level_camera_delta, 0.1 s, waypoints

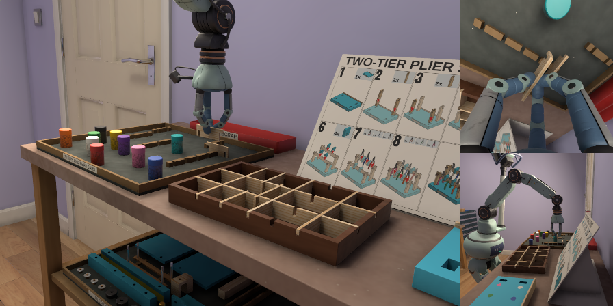R -38 197 959, 0 100 0, 65 0 76, 0, tips 0 -10 147, 5 5 145, -5 5 144. Base. Camera 280, 1 26 97, 100 -4 0

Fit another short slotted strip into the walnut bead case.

R550480430499459500521t500524485i476484479m523485481 B500500500
